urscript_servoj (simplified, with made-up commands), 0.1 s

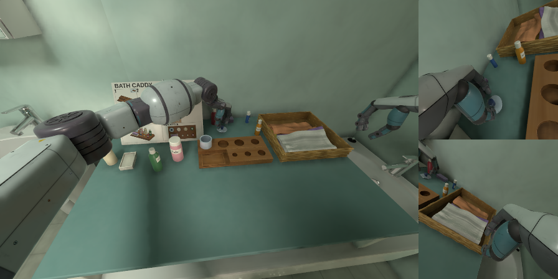R joints -19 80 60 107 81 -61 9, 616 -638 188, 5 0 -100, 100 0 5, 26, tips 22 35 153, 30 81 154, 6 82 155. L joints 111 13 -84 67 72 -53 11, 905 -146 52, 0 0 -100, -70 71 0, 40, tips 21 -27 153, 30 -88 154, 6 -88 154. Torso joints 372. Base. Head -6 41. Camera 239 -8 529, 75 -7 -66, -10 -100 0
right: servoj([-0.3250, 1.3972, 1.0443, 1.8654, 1.4076, -1.0693, 0.1616])
right: rq_move(198)
right: set_thumb([0.022, 0.035, 0.153])
right: set_index([0.030, 0.081, 0.154])
right: set_middle([0.006, 0.082, 0.155])
left: servoj([1.9329, 0.2304, -1.4625, 1.1767, 1.2640, -0.9228, 0.1865])
left: rq_move(169)
left: set_thumb([0.021, -0.027, 0.153])
left: set_index([0.030, -0.088, 0.154])
left: set_middle([0.006, -0.088, 0.154])
set_torso([0.372])
set_base([0.000, 0.000, 0.0000])
set_head([-0.0995, 0.7222])

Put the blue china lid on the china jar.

right: set_thumb([0.021, 0.034, 0.153])
left: servoj([1.9202, 0.2290, -1.4639, 1.1720, 1.2539, -0.9113, 0.1851])
left: rq_move(168)
set_base([0.000, 0.000, -0.0001])
